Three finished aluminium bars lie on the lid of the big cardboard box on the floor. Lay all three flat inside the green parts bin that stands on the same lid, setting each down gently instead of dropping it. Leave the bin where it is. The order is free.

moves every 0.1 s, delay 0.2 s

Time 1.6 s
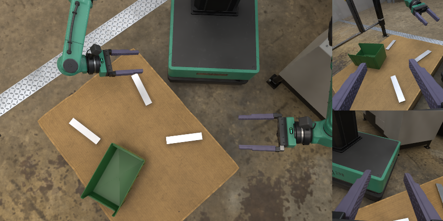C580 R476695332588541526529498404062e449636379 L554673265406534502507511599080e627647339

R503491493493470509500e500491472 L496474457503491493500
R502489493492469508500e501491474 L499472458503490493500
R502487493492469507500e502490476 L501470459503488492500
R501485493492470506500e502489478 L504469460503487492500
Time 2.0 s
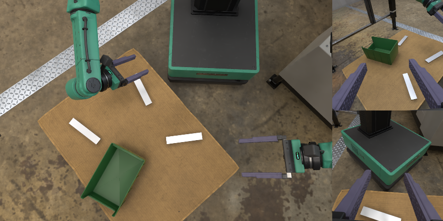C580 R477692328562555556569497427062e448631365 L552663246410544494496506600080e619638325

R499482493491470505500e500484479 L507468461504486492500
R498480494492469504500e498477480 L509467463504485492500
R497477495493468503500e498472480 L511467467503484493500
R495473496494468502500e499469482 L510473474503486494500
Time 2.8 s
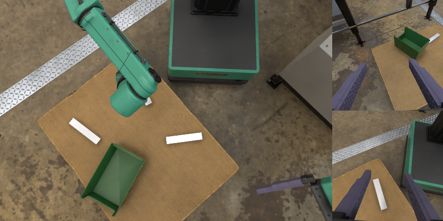C580 R474674323492574567599498514062e447612348 L557639219427561471462499593080e606610311

R494479500500483501500e503476496
R497488500500490501500e503487496
R498494500
hold
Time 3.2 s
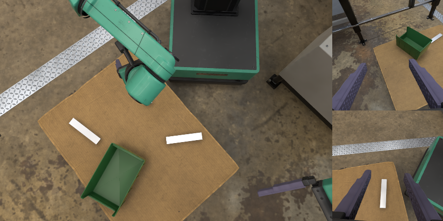C580 R471663323470575560590500544062e447599346 L558639219427562469461500592080e606609311

hold
hold
L500499502
hold
R501499500
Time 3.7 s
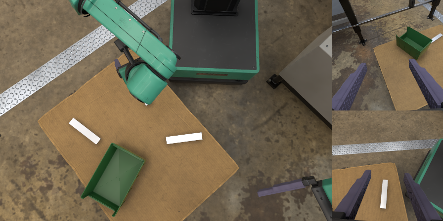C580 R470663323469574559589500546062e447597346 L558639219427562469461500592080e606609311

hold
R501499501
hold
hold
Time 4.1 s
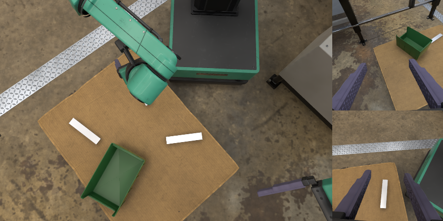C580 R470662323469574559589500546062e448597346 L558639219427562469461500592080e606610311

hold
R500501500 L500501501
R500505500e501505498 L500505501e499504500
R501510501e501510499 L500509502e500510500
R501513501e500515499 L501513502e500514500
R500516501e500517499 L500515502e499516500
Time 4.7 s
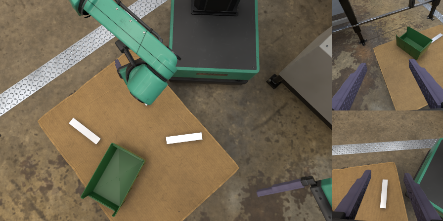C580 R470664323469574559589500546062e448598346 L557640219427562469461500592080e606610311

R500520501e501520499 L501520502e499520500
R500522500e501521498 L501523501e499521500
R500525500e501523498 L500526501e498523500
R500524501e501524499 L500524502e499523500
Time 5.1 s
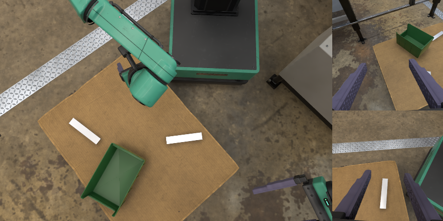C580 R471671323469574559589500546062e448605346 L558647219427562469461500592080e606618311

R501521501e500522499 L500521502e499521500
R501519501e501520499 L501519502e499519500
R500517500e501518499 L500516501e499517500
R500519500e501520499 L500518501e499519500
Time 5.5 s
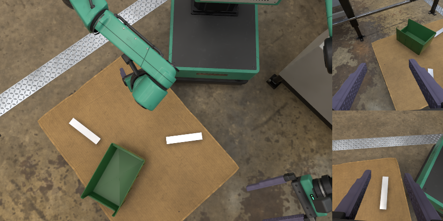C580 R470681323469574559589500546062e448615346 L557657219427562469461500592080e606627311

R500521501e500522499 L501521501e499521500
R500522501e500523499 L500523502e499523500
R500520500e500521499 L500519502e499521500
R500518500e501520499 L500518502e499519500
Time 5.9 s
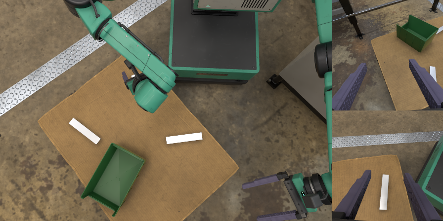C580 R471691323469574559589500546062e448624346 L558667219427562469461500592080e606636311

R501518501e501519499 L501518501e499518500
R501520501e501521499 L501520501e499520500
R500520500e500522499 L500520501e499521500
R500521500e500523499 L500521502e499522500
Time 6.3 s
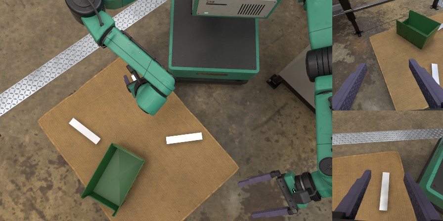C580 R471699323469574559589500546062e448633346 L558676219427562469461500592080e606645311

R500519501e500520499 L500518501e499519500
R500519501e500520499 L500519501e499519500
R500521500e501521499 L501520501e499521500
R500522500e501522499 L501522501e500522500
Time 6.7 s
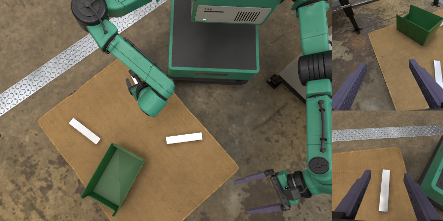C580 R471708323469574559589500546062e448642346 L557685219427562469461500592080e606654311

R500521500e500523499 L500522501e500522500
R500522501e500524499 L500522501e499523500
R500523501e500524499 L500523501e499523500
R501521501e500523499 L500521502e499523500
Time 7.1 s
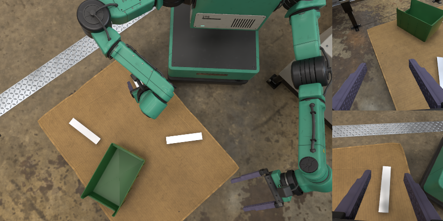C580 R471718323469574559589500546062e448652345 L558694219427562469461500592080e606664311

R501519500e500520499 L501519501e499521500
R500520500e501521499 L500520501e499520500
R500522500e500523499 L500521501e500522500
R500523500e500523499 L500522501e500523500
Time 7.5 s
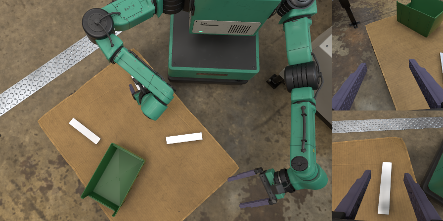C580 R471727323469574559589500546062e448661346 L558704219427562469461500592080e606673311

R500522500e500523499 L501522501e499523500
R500519501e500522500 L500520501e499522500
R500516501e500521501 L500516501e499520500
R500512500e500517500 L500511501e500515500
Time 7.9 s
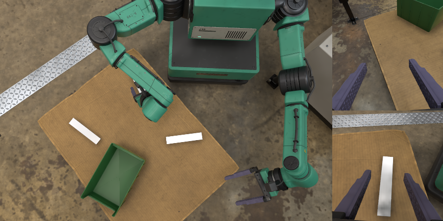C580 R471737323469574559589500546062e448671345 L558714219427562469461500592080e606683311

R500508500e500511499 L500508501e499509500
R500505500 L501504501
hold
L500500501
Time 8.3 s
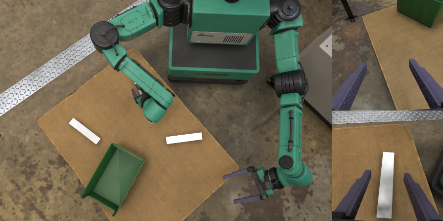C580 R471743323469574559589500546062e448678346 L557719219427562469461500592080e606690311

hold
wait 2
R500503502
R499508504
R497516507e499500502
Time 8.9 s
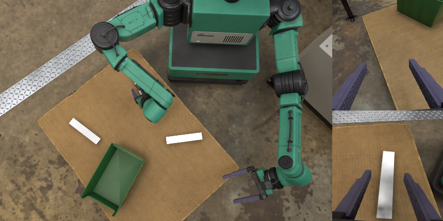C580 R471744323469574559589500546062e448678346 L557720219427562469461500592080e606690311

R496521509500500499500e499500502
R497520507
R498517505
R499511502
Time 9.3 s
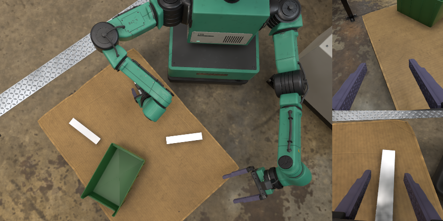C580 R469750325470574560589500546062e447679346 L557720219427562469461500592080e606690311

R500506500
hold
hold
R500500501500499500460
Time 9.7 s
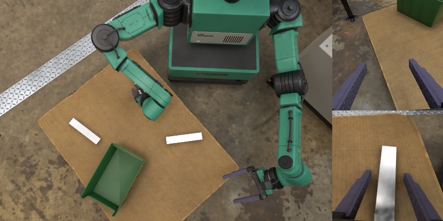C580 R469756326470574560589499546062e447680346 L557720219427562469461500592080e606690311

R500500501500499500460
R501499500500500500460
R501499500500501500468
R500498500500500500500
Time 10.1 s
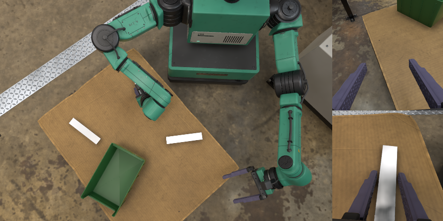C580 R469756327469574559588500547032e447681346 L557720219427562469461500592080e606690311

R499494499500499500500
R499487496500497500500
R499477489500493500500
R498470482500489500500
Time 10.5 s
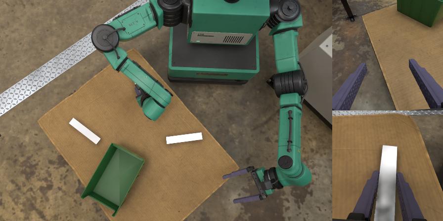C580 R469755326469574559588500547032e447680346 L557720219427562469461500592080e606690311

R497470476500485500500e508487489
R496472473500482501500e512482485
R495474472500481501500e512482487
R495476472500482500500e511483490
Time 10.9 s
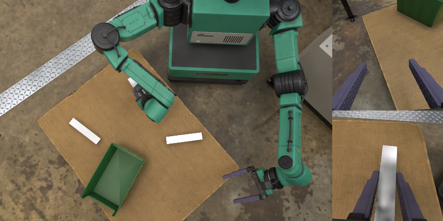C580 R468744319461575554580499560032e449676344 L557720219427562469461500592080e606690311

R496478473500482500500e510485492
R496479475499483500500e509488493
R497484481499488500500e506491496
R498489488500492500500
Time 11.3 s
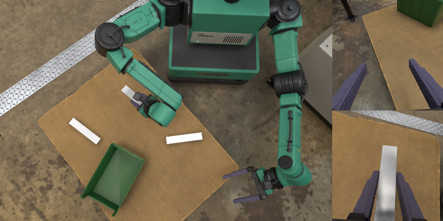C580 R466734307447574541561499579032e454669339 L557720219427562469461500592080e606690311

R499494494
hold
R500499500499500501500
hold
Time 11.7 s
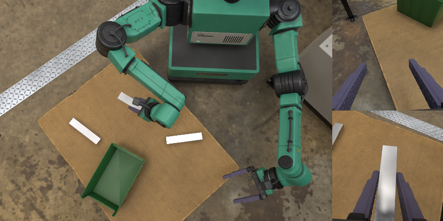C580 R465729301442575534550499587032e455666338 L557720219427562469461500592080e606690311

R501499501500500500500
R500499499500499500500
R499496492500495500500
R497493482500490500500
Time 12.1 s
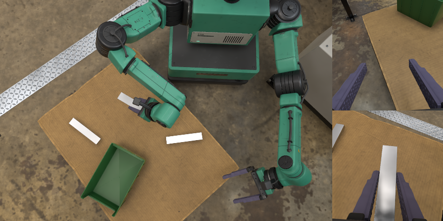C580 R465729301442574533549500587032e455666338 L557720219427562469461500592080e606690311

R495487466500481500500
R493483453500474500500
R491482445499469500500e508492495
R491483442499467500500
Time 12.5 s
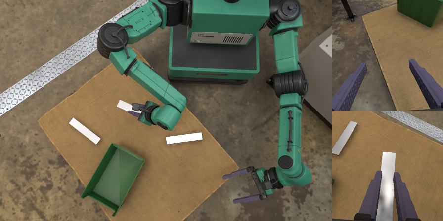C580 R464727293438574524535499594006e457666337 L557720219427562469461500592080e606690311

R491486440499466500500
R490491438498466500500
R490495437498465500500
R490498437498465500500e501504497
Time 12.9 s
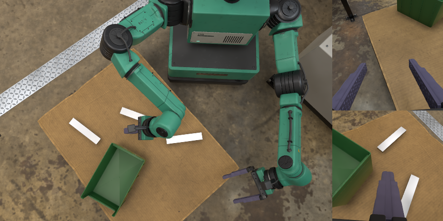C580 R460720268434575495490499600000e460664334 L557720219427562469461500592080e606690311

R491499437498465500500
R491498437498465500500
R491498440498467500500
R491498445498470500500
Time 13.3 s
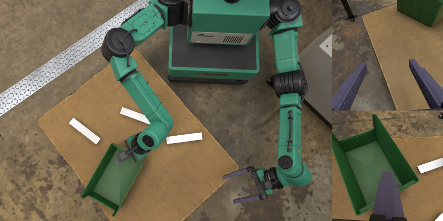C580 R456719241445575464444499583000e461666332 L558720219427562469461500592080e606690311

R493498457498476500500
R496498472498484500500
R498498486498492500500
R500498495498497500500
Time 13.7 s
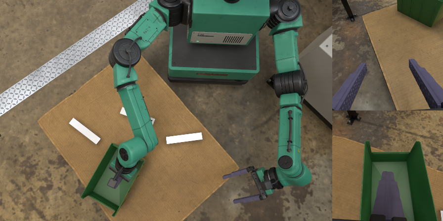C580 R452719219465575444415500553000e467671327 L558720219428562469461500592080e606690311

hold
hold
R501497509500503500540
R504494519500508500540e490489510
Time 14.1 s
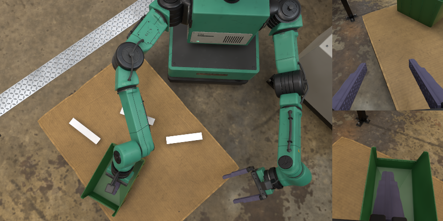C580 R451719215469574441412500547000e468672325 L557720219427562469461500592080e606690311

R506489533500515500540
R508487544500521500540
R510486552500524500532
R511487556501525500500
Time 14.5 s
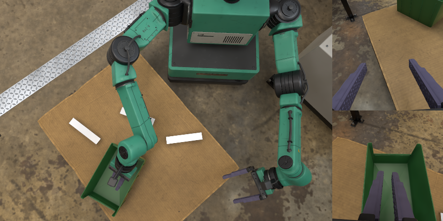C580 R453717223463574445417500556030e464668330 L558720219427562469461500592080e606690311

R511490557501526500500e496488509
R511495557501527500500e499489506
R511502556502527500500e500494503
R510511554502527500500e502499498
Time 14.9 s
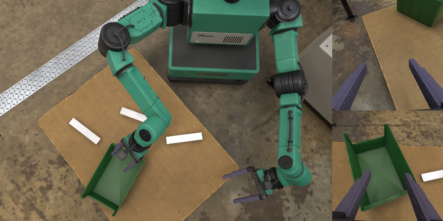C580 R458712245446574460442502582062e458663337 L557720219427562469461500592080e606690311

R509523548502527500500e504503494
R508534543502527500500e506507490
R508541540501527500500
R508544539501526500500
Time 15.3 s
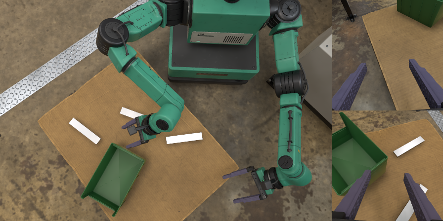C580 R462717268435574483477501597062e458662338 L557720219427562469461500592080e606690311

R508543537501525500500
R507539533501523500500
R505529525501518500500
R504519517501512499500
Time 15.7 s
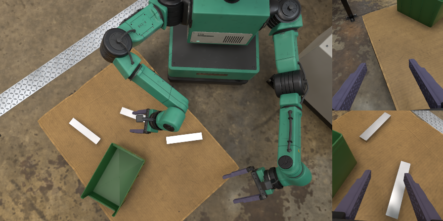C580 R465735284434574509515501599062e460668333 L557720219427562469461500592080e606690311

R502509508
hold
R500499501500500500500
hold
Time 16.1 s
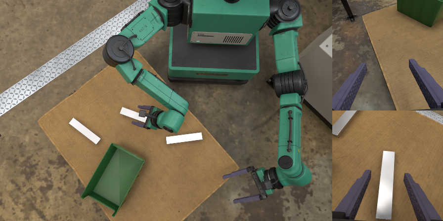C580 R467744291437574522533500594062e460672331 L558720219427562469461500592080e606690311

R500499500
R500500500
R499503501
R497508501e501500499
R494514502
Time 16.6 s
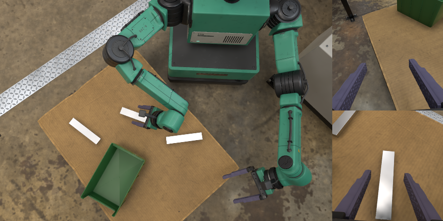C580 R467745292437574522533500594062e460672332 L558720219427562469461500592080e606690311

R493518502499501500500
R494519502
R496516502
R498510501
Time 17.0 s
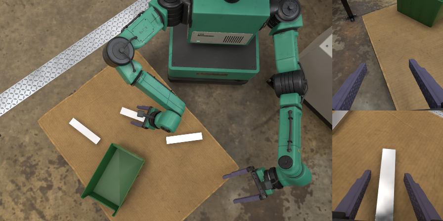C580 R464752292437574523534500594062e460674331 L557720219427562469461500592080e606690311

R500506500
hold
hold
R500499500500500500460
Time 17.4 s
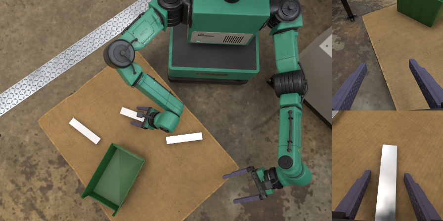C580 R464756293437574523534500594062e460676331 L557720219427562469461500592080e606690311

R500499501500500500460
R500499501500500500460
R500499500500500500460
R500499500500500500490
R500499500500500500490
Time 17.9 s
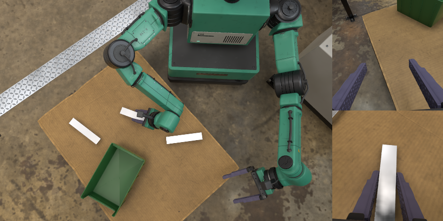C580 R464756293437574523534500594031e460676331 L558720219427562469461500592080e606690311

R500498500500500500490
R500494499500499500500
R499487497499498500500
R499475492499495500500
R498466488500491500500
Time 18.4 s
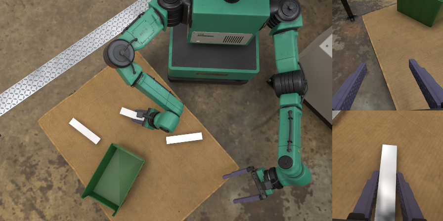C580 R464754292437574522533500594032e460676331 L557720219427562469461500592080e606690311

R497462483501487501500e499484505
R497462479500485501500e500483505
R497463478500484501500
R497467479500485500500
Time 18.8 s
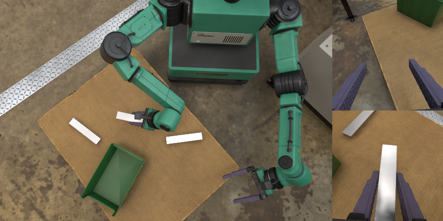C580 R463741286434575512518500598032e458671334 L557720219427562469461500592080e606690311

R497476484500488500500
R498484489500492501500
R499492495500496501500
hold
